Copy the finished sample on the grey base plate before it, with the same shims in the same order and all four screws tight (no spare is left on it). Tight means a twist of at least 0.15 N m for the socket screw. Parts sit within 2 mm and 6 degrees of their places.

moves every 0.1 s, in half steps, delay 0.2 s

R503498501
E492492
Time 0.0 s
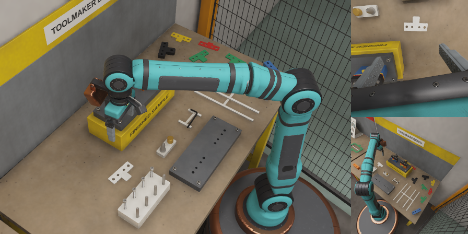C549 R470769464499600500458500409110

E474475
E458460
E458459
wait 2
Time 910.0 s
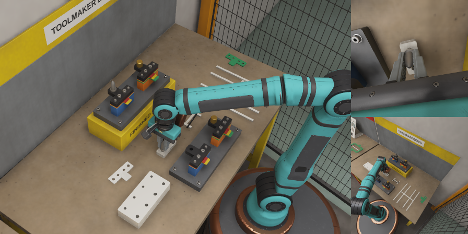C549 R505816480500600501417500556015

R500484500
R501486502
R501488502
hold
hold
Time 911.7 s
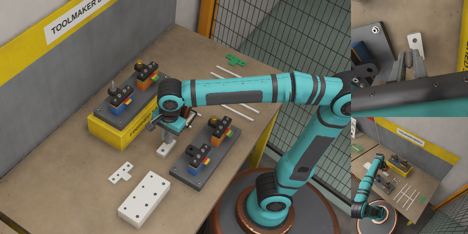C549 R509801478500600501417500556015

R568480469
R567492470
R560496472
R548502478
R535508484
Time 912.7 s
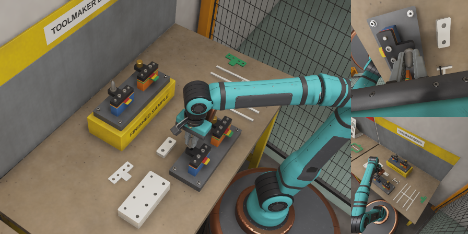C549 R529795469500600501417500556015

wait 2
R504498499
R507502500
hold
R504504499
R503502501
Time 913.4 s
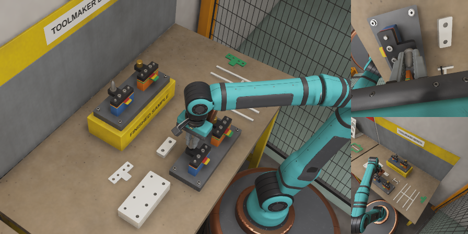C549 R530796469500600501417500556015

hold
hold
hold
R503500501
hold
R501502502
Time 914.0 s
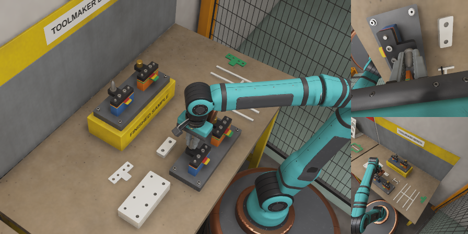C549 R530797469500600501417500556015

hold
R500502500
R502502499
R502504499
R503504501
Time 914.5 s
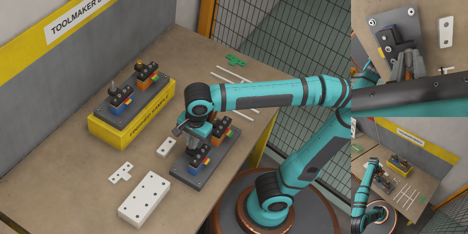C549 R530798469500600501417500556015

R504504502501500502500
R503498501500500500500
hold
hold
hold
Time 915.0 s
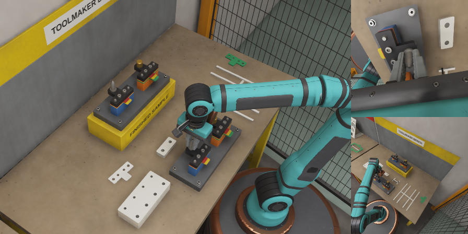C549 R530798469500600500417500556015

hold
hold
R501496502501500502500
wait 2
R503498501
R503500501
hold
R503502501
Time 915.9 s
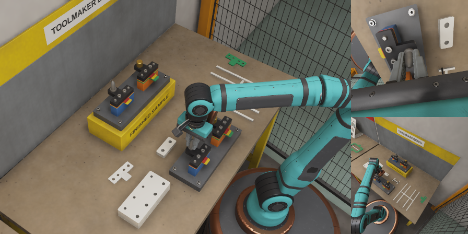C549 R530798469500600500417500556015

R503502501
R503502501
R503502501
R503502501
R503502501
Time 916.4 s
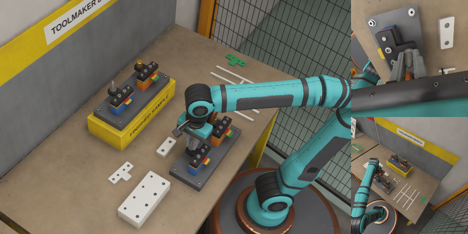C549 R530799469500600500417500556015

R503502501
R503504501
hold
R503504501
hold
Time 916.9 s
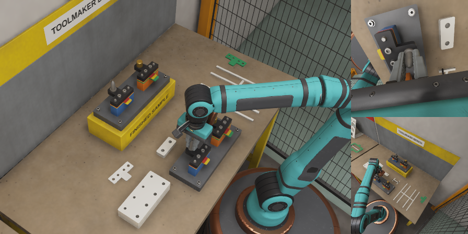C549 R530800469500600500417499556015

R503504501
R503504501
hold
hold
hold
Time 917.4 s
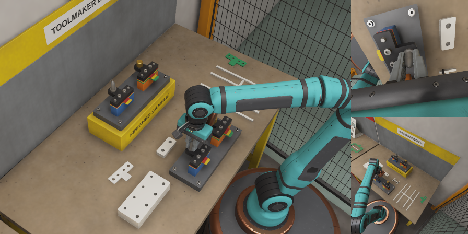C549 R530801469500600500417499556015

R503500501
R503502501
R503506501
R503508501
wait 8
R502500499
R502502499
hold
hold
R502498499
hold
hold
hold
R502498499500500500514
hold
hold
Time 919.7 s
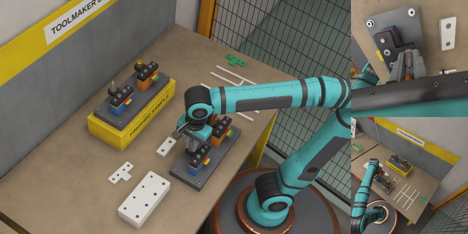C549 R530801469500600501417500556016

hold
R503498501
R503500501
R503498501
R503490501
R502480499
R502470499
R502462499
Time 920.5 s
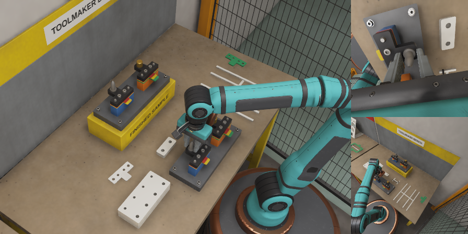C549 R530800469500600501417500556029

R502456499
R501460497
R501474497
hold
R503496501
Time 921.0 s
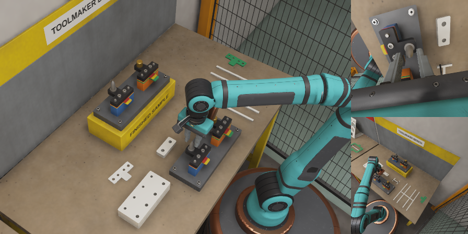C549 R529792469500600501417499556029

hold
hold
R502486499500500500540
R502474499500500500540
R503454501500500500540
R504440507501500502540
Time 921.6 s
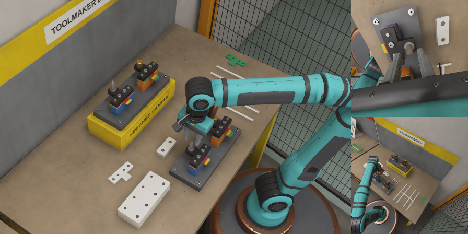C549 R530791469500600501417500556043

R511434524500500500538
R516436545
R520446559
R521454560
R518464553
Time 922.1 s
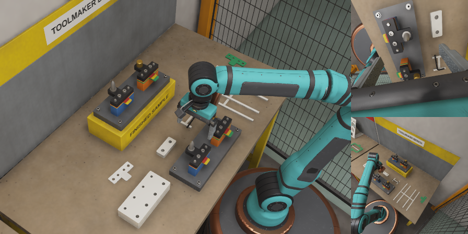C549 R531778474500600500417500555110

R513472544
R509480532
R507486522
R507490510
hold
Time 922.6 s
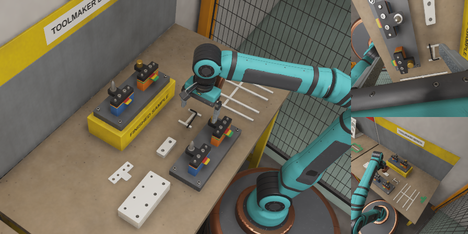C549 R534771485500600500417500556110

hold
hold
hold
hold
hold
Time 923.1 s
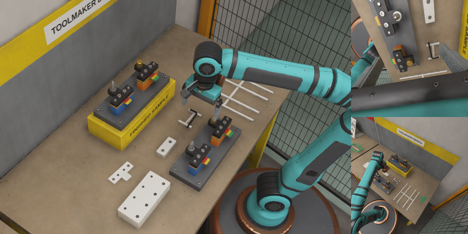C549 R534771485500600501417500556110

hold
hold
hold
hold
hold
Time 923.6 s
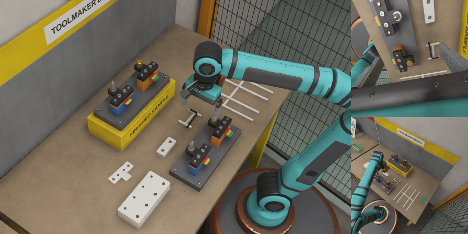C549 R534771485500600501417500556110

done
